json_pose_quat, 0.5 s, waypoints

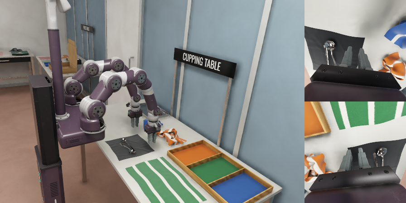R 465 -131 96, 0 0 -100, -100 2 0, 22. L 470 118 98, 0 0 -100, 100 -1 0, 22. Base. Camera -264 -1235 885, 51 78 -36, 85 -52 6
{"right": {"position": [0.465, -0.131, 0.096], "rotation": [0.002, 0.702, -0.713, 0.001], "gripper": 0.022}, "left": {"position": [0.470, 0.118, 0.098], "rotation": [0.001, 0.712, 0.702, -0.001], "gripper": 0.022}, "base": [0.000, 0.000, 0.000]}

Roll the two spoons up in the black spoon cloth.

{"right": {"position": [0.405, -0.066, 0.078], "rotation": [0.002, 0.736, -0.676, -0.001]}, "left": {"position": [0.406, 0.152, 0.086]}}
